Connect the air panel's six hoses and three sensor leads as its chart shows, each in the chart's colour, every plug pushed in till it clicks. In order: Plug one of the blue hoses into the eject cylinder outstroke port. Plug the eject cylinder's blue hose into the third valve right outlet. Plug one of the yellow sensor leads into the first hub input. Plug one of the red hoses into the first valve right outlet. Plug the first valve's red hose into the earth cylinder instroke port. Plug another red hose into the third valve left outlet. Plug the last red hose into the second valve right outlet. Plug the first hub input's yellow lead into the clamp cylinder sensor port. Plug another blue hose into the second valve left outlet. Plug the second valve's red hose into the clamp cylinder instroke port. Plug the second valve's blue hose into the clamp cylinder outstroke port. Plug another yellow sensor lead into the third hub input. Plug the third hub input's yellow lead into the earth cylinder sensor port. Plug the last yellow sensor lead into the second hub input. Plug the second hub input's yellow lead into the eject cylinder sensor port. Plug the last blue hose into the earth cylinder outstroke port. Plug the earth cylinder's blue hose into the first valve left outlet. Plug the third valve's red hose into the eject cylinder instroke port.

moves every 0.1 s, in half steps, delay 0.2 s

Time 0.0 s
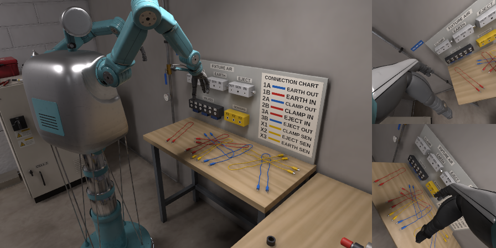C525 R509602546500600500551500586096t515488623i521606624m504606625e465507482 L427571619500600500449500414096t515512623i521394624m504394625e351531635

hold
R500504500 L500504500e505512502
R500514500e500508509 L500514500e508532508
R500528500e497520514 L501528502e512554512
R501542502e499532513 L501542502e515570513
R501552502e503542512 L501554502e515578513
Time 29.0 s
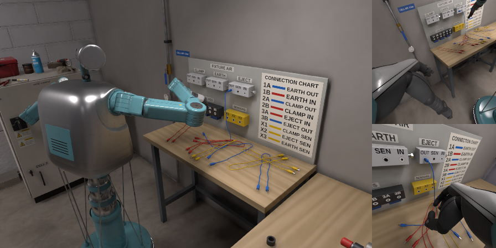C525 R505644604505585553599502487008t518531607i518563608m506543574e501616514 L332646646524591465417500444096t515512623i521394624m504394625e262637600

R449584498504468498500
R466584506504468500500e493512470
R480584513504468500500e494512476
R493578518504472500500e494514487
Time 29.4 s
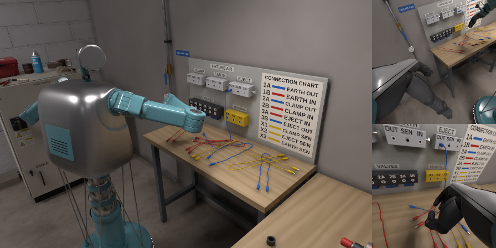C525 R494662603493583555599501510008t518531607i518563608m506543574e499620507 L332646646524591465417500444096t515512623i521394624m504394625e262637600

R502568519504476498500
R508552518504482498500
R508536514502488499500
R506522508
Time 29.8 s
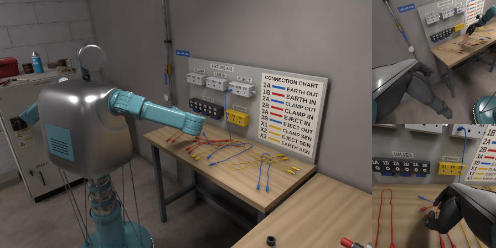C525 R493676607484582555596500528008t518531607i518563608m506543574e498623505 L332646646524591465417500444096t515512623i521394624m504394625e262637600

R503510503500498500500
hold
hold
hold
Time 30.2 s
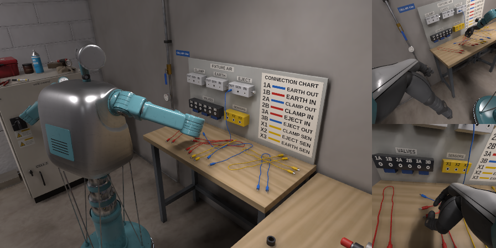C525 R494679608483582555595500531008t518531607i518563608m506543574e498624506 L332646646524591465417500444096t515512623i521394624m504394625e262637601

B503501498
B514506493
B528513485
B539517479
B541518478
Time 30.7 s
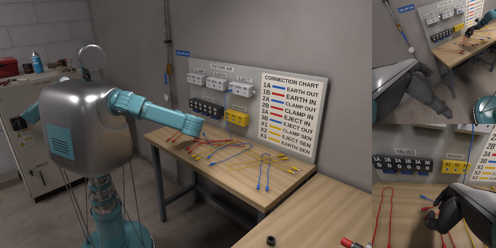C525 R496678611484582555596500528008t518531607i518563608m506543574e498624509 L335646652523591465416500445096t515512623i521394624m504394625e264637609

B534515482
B521509489
hold
hold
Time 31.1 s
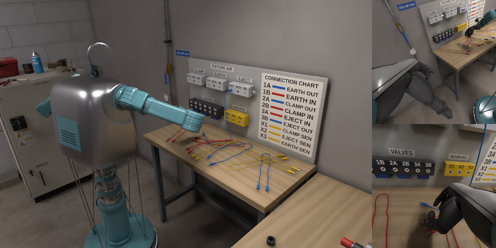C525 R502679621487582556597500523008t518531607i518563608m506543574e499624518 L344646671521591463413500450096t515512623i521394624m504394625e270637630

hold
hold
hold
hold
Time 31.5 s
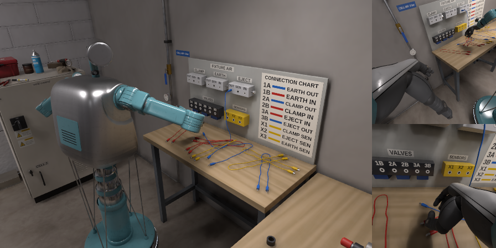C525 R502679620487582556597500523008t518531607i518563608m506543574e499624518 L344646670521591464413500450096t515512623i521394624m504394625e270637630

hold
R501500502
R504500509
R508496523501496497500e497518512
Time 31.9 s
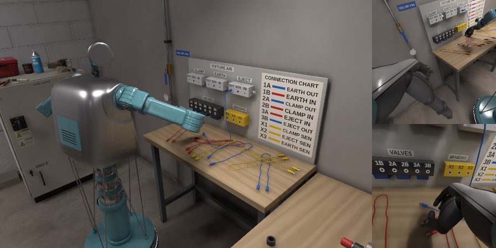C525 R502679620487582556597500523008t518531607i518563608m506543574e499624518 L344646670521591464413500450096t515512623i521394624m504394625e270637630

R513494536502494495500e489536520
R522498545502494495500e484548524
R529500546e479556527
R537506539e473562527
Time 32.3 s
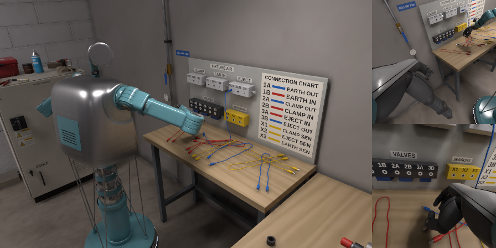C525 R505678627487582556596497527008t518531607i518563608m506543574e497631521 L344646670521591464413500450096t515512623i521394624m504394625e270637630

R541514528500502500500e466562522
R541524515501504502500e463560516
R538528501499506503500e465552511
R530528493499506503500e470540507
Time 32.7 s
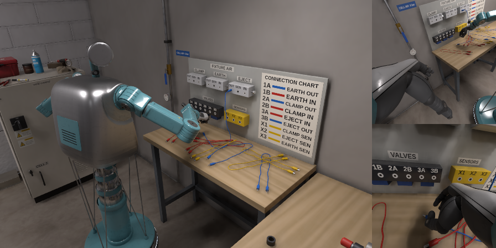C525 R513681633487582556597498526008t518531607i518563608m506543574e491643526 L344646670521591464413500450096t515512623i521394624m504394625e270637630

R521518493499504503500e478526505
R509510496
hold
hold
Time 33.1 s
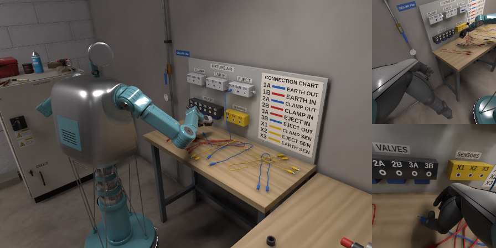C525 R518685632486582556597500523008t518531607i518563608m506543574e486649527 L344646670521591464413500450096t515512623i521394624m504394625e270637630

hold
R500510500t500497500i500503500
R500522500
R498538501
R500548500500502500500
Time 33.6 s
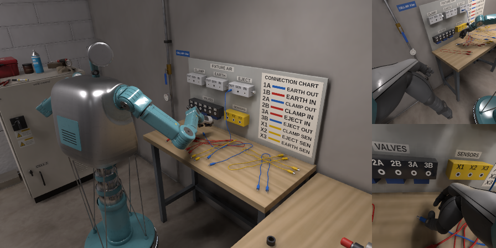C525 R518686632487582556597500523010t518529607i518564608m506543574e485650527 L344646670521591464413500450096t515512623i521394624m504394625e270637630

R499544498
R499530498
R500514500
hold
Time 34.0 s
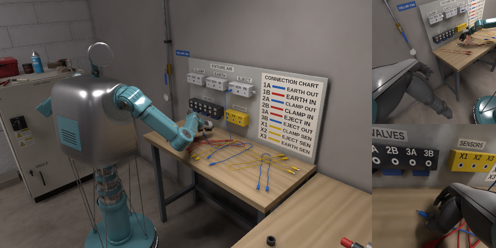C525 R517695632487582556597500523012t518528607i518566608m506543574e483653528 L344646670521591464413500450096t515512623i521394624m504394625e270637630

hold
R500500500
hold
R500502504
R498506510500502500500
R496510517500506500500
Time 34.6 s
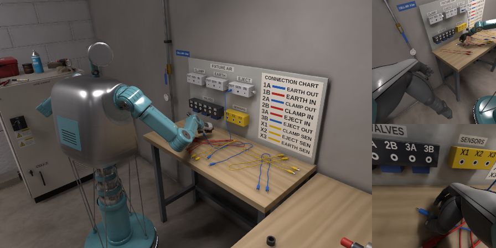C525 R518696632487582556597500523012t518528607i518566608m506543574e482653529 L344646670521591464413500450096t515512623i521394624m504394625e270637630

R496514526500508500500
R496518526500508500500
R497522519500506500500
R498522510500504500500
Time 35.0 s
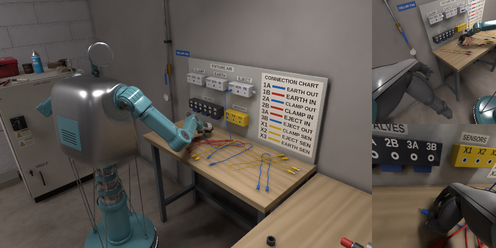C525 R517698636489582556598500519012t518528607i518566608m506543574e479656534 L344646670521591464413500450096t515512623i521394624m504394625e270637630

R499522503
R500520500
R500516500
R500510500
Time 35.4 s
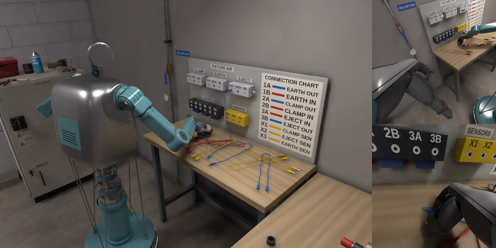C525 R517703638490582557599500516012t518528607i518566608m506543574e477658536 L344646670521591464413500450096t515512623i521394624m504394625e270637630

hold
Rt499500500
hold
Ri499500500
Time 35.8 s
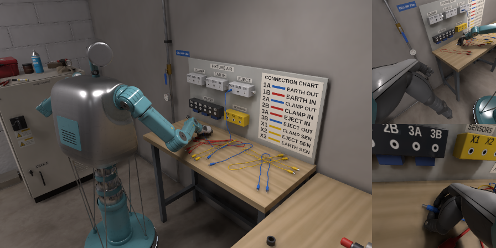C525 R517704638491582557599500516012t518528606i518566608m506543574e477658537 L344646670521591464413500450096t515512623i521394624m504394625e270637630

Rt500503500i500497500
Rt500505500i500495500
hold
Ri501495500
Ri500495500
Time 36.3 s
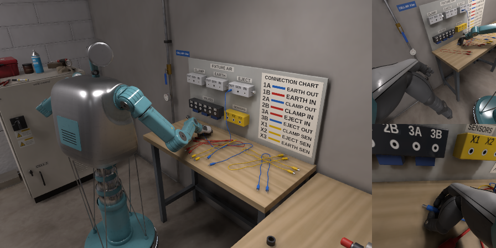C525 R517704638491582557599500516007t518531606i518563608m506543574e477658537 L344646670521591464413500450096t515512623i521394624m504394625e270637630

Rt499502500
Rt499503500i500495500
Rt499500499i500499499
Rt500503498i501496498m500500498
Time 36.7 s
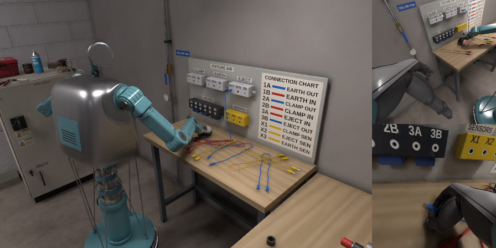C525 R517704638491582557599500516003t518533607i518558608m506543574e477658537 L344646670521591464413500450096t515512623i521394624m504394625e270637630

Rt500506496i501494496m500500497
Rt500507497m500500497
Rt500508497i501492497m500500497
Rm500500497
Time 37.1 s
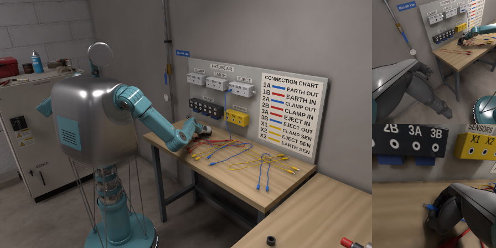C525 R517704638491582557599500516001t518534605i519557607m507544572e477658537 L344646670521591464413500450096t515512623i521394624m504394625e270637630

Rm500500497
Rm500500497
hold
Rt501509496i502491495m500500497
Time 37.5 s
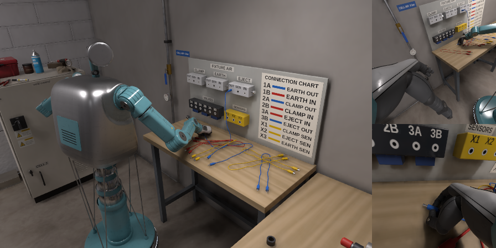C525 R517704638491582557599500516001t518534606i519557607m507544568e477658537 L344646670521591464413500450096t515512623i521394624m504394625e270637630

R499500498m500500497
R498492496501500502500m500500497
R501482493504500500500t501507497i501492496m500501498e511492484
R503472488510500502500t501504499i500495498m500501498
R503464481514500503500t501503499i500496498
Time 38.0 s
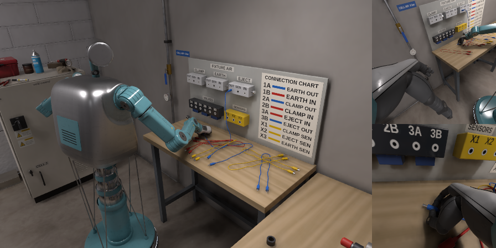C525 R516703638490581557599500516001t518535606i519557607m507544564e478658535 L344646670521591464413500450096t515512623i521394624m504394625e270637630

R505456481519504503500
R505450482523510503500
R504444489523516503500
R505440498521522504500
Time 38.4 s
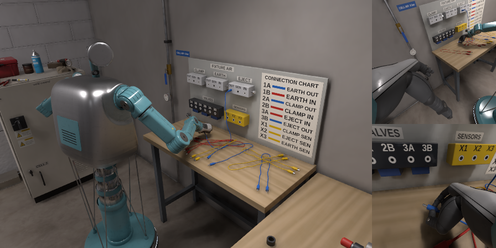C525 R517695635490574566599500514002t518534606i518557608m507545563e478657528 L344646670521591464413500450096t515512623i521394624m504394625e270637630

R506440508519528503500t501504498
R505440517514532503500e476522535
R505436522513536501500t501505498i501494497e477520552
R506436524513538501500t501506497i502493496
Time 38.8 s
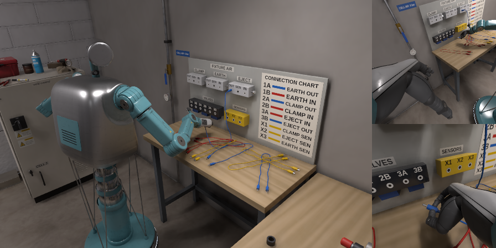C525 R519682635501564577600501497002t518534606i518557608m507545563e473661530 L344646670521591464413500450096t515512623i521394624m504394625e270637630

R504438524513536499500t500505498i501494497
R504440524511536500500t501506497i501494496
R505446522507536501500t501507497i501493496
R506460519503536503500t502508496i502492495
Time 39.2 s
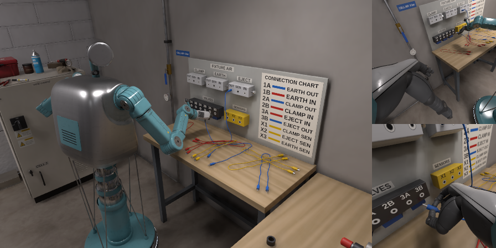C525 R521669640522556580596503472002t518534606i519557608m507545563e468664544 L344646670521591464413500450096t515512623i521394624m504394625e270637630

R506476515498532505500t502509496i502491495
R507494510491530510500t501507497i501492496
R509510505486528513500t501504498i500495497e501478556
R509524500481524517500t501503499i500496498e516470546
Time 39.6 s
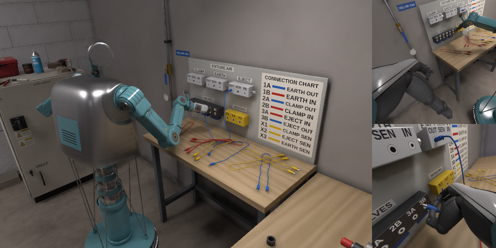C525 R523661643539556573586507449001t518534606i519556608m507545563e464662559 L344646670521591464413500450096t515512623i521394624m504394625e270637630

R510532498478522519500e518466542
R512534497477522521500t501504498i501495497e511468545
R510530498479520518500t500506498i501494497
R507526497483516516500t500504498i501495497
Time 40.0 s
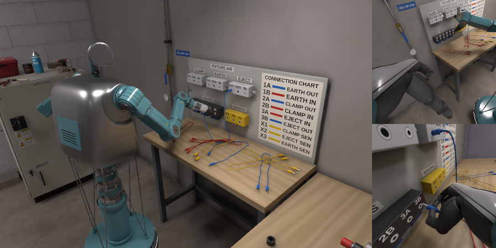C525 R525667642543571557574508434002t519534606i518557608m507545563e467656568 L344646670521591464413500450096t515512623i521394624m504394625e270637630

R505520498486512513500i501496498
R504514498491510508500t501503499
R503508501495506504500
hold
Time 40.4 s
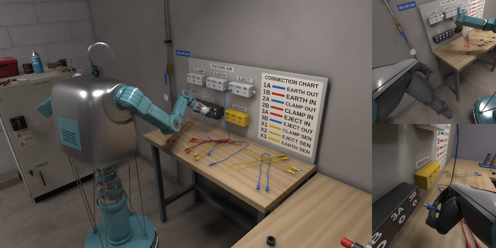C525 R527672642540581543566508425002t518534606i519557608m507545563e467652575 L344646670521591464413500450096t515512623i521394624m504394625e270637630

hold
hold
hold
R506500504498498501500
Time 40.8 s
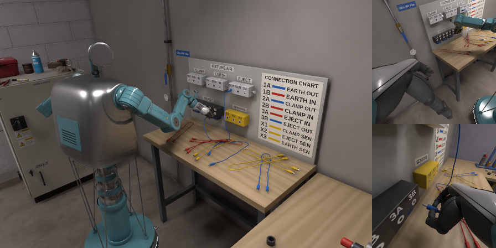C525 R527673642540582542564507424002t518534606i519557608m507545563e467652575 L344646670521591464413500450096t515512623i521394624m504394625e270637630

R513500510497496503500
R517500514495496504500
R518500516495496504500
R515498513
R510498509
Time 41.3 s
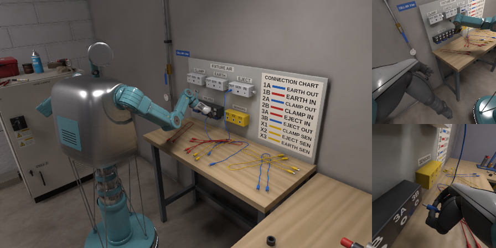C525 R529673644537584540566507425002t518534606i519557608m507545563e468648578 L344646670521591464413500450096t515512623i521394624m504394625e270637630

R507500506499500503500
R507498506497500503500
R507498506495498504500
R504498505495498504500
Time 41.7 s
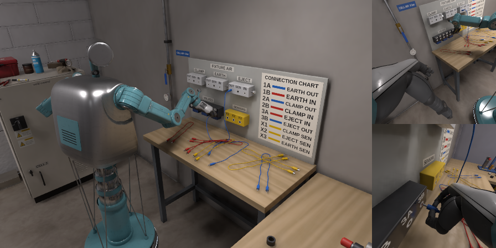C525 R532673645535585539566507425002t518534606i519557608m507545563e469645580 L344646670521591464413500450096t515512623i521394624m504394625e270637630

R503496503497500503500
Rt501504498
Rt501505498i501494497
Rt501506497i501493496
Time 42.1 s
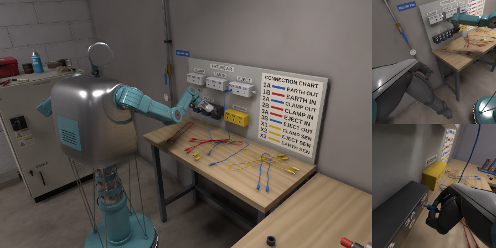C525 R532673646533587537566507425002t518534606i519557608m507545563e469643582 L344646670521591464413500450096t515512623i521394624m504394625e270637630

Rt501507497
R501500502t502514493i502487492m500500501
R501502502t503521487i504481486
R500500504t504523485i505478483
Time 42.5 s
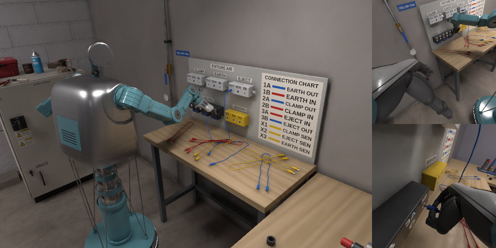C525 R532673646533587537566507425001t518535606i519557608m507545563e469643582 L344646670521591464413500450096t515512623i521394624m504394625e270637630

Rt504524485i504476481
R501498506m500500499
R505498507i506477482
R508498509
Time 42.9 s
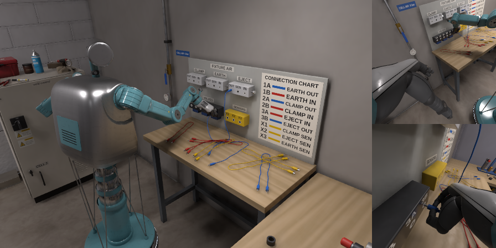C525 R532673646533587537566507425000t518536606i518557608m507545563e469643582 L344646670521591464413500450096t515512623i521394624m504394625e270637630

R509498511
R510498513
R510496513
R513496514
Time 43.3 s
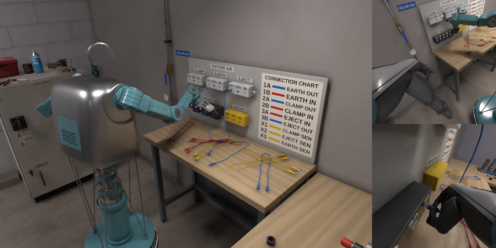C525 R533673647533587537566507425000t517536606i518557608m507545563e470641584 L344646670521591464413500450096t515512623i521394624m504394625e270637630

R516494517
R514494518t504523484
hold
hold
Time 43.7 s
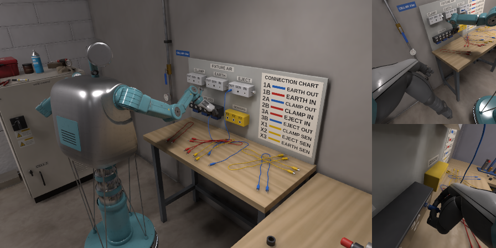C525 R535673648533587537566507425000t516536606i518557608m507545563e470639585 L344646670521591464413500450096t515512623i521394624m504394625e270637630

hold
R505498507
R501500502
R499500498
R496502495
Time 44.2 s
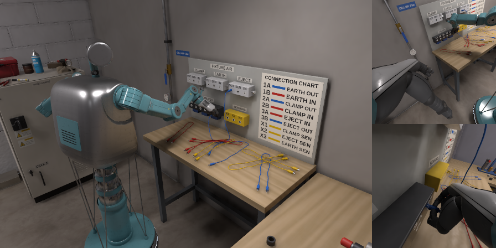C525 R535673648533587537566507425000t516536606i518557608m507545563e470640585 L344646670521591464413500450096t515512623i521394624m504394625e270637630

R496502495
hold
hold
R499500498t502513493i503487493
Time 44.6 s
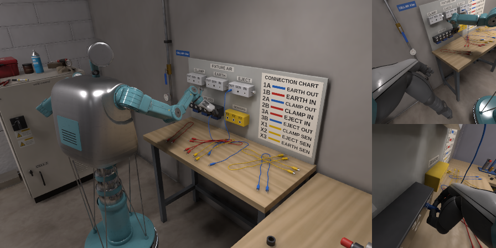C525 R534673648533587537566507425000t517536606i518557608m507545563e470641584 L344646670521591464413500450096t515512623i521394624m504394625e270637630

R500500500t499500500i500499500
Rt500499500i500501500
Rt500498500i500502500
Rt501498499i500502499
Rt500497500i499502499
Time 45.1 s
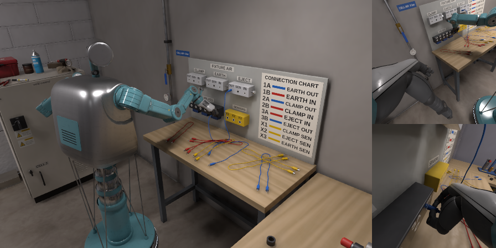C525 R534673648533587537566507425003t517534606i518559609m507545563e470640584 L344646670521591464413500450096t515512623i521394624m504394625e270637630

Rt500495500i499505499m500499504
R500498500t500497500m500499507
R499496498t500496500i499506500m500498507
R496492495m500500506
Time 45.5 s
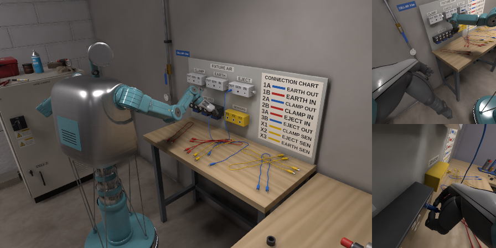C525 R534673648533587537566507425009t517529606i518563607m507544566e470641584 L344646670521591464413500450096t515512623i521394624m504394625e270637630

R492484492i500502500m500500505
R490478491500498500500
R487472486500494500500
R487466480500490500500
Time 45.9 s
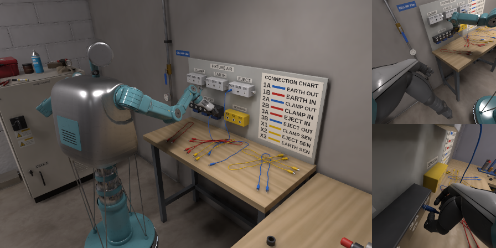C525 R533670647533587538567507426013t517527606i517567608m507543573e470642583 L344646670521591464413500450096t515512623i521394624m504394625e270637630

R490458476500484500500
R490456476500478500500e522518460
R491456474499470498500e525518452
R492454471499464498500
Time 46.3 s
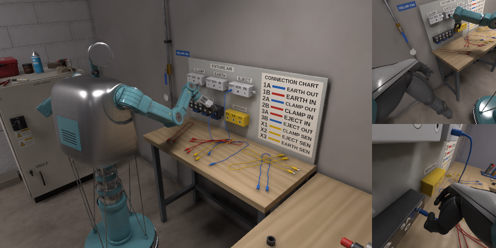C525 R530662642529586541575507434013t517527606i518567608m507543574e472646576 L344646670521591463413500450096t515512623i521394624m504394625e270637630

R493452468500462500500
R495452467500460500500
R495454469502460499500
R496454471502462499500
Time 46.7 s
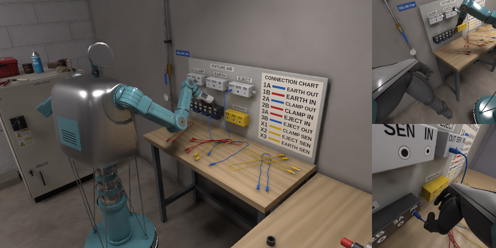C525 R528652636517586548590506456013t517527606i518567608m507543574e478649566 L344646670521591464413500450096t515512623i521394624m504394625e270637630

R494452472502462499500
R493452470500460500500
R495452469500460500500e529486461
R495452469502462499500e528482464
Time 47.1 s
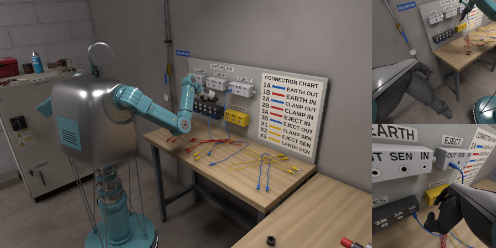C525 R526642630504586551599505484013t517527606i518567608m507543574e482649557 L344646670521591463413500450096t515512623i521394624m504394625e270637630

R496452471502462499500
R495456469502460499500
R495464467500460500500
R493472464500462500500
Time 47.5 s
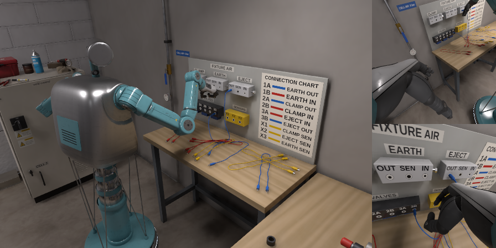C525 R524632624490585551599504512013t517527606i518567608m507543574e488645550 L344646670521591464413500450096t515512623i521394624m504394625e270637630

R491482460503462501500
R490494456503460501500e512496447
R488504453500460500500e512494433
R486510449500462500500e504498439
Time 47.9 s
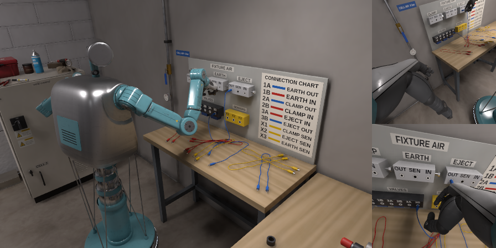C525 R522628615476585547592504540013t517527606i518567608m507543574e490644542 L344646670521591463413500450096t515512623i521394624m504394625e270637630

R486512449503462501500
R486512449503460501500e497500449
R487514451501460502500e502492445
R489514450501462502500e501492454
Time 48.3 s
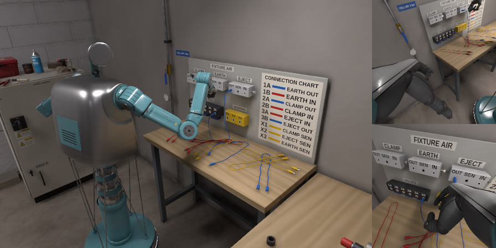C525 R519630604464584540577503564013t517527606i518567608m507543574e490644530 L344646670521591464413500450096t515512623i521394624m504394625e270637630

R487514451501462502500e498494461
R486516454500460500500e499488457
R488522457500460500500e497490464
R489528461501460502500e499490468
